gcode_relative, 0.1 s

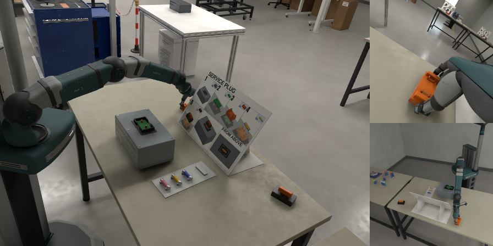R 542 635 24, -12 17 -98, 81 58 0, 53, tips 15 0 124, 15 92 125, 6 43 74. Base. Camera 660 -769 816, -8 84 -54, 98 15 9

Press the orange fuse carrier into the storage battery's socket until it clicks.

G91 G1 X-2.1 Y-0.5 Z0.2 A-0.3 B-0.2 C0.5 S36.8
M100 (thumb) 0.0 1.9 0.0
M100 (index) 0.0 -1.8 0.0
